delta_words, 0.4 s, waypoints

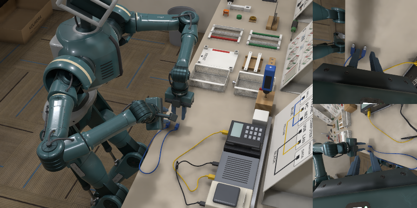R 27 1075 1265, 39 64 66, 4 71 -71, 30. L 88 1237 1457, 0 100 0, 93 0 -36, 30. Base. Camera 1293, 0 63 78, 100 0 0

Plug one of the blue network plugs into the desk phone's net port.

R down 1 tipaway 0 L left 3 down 40 near 5 tipaway 0 B500500500
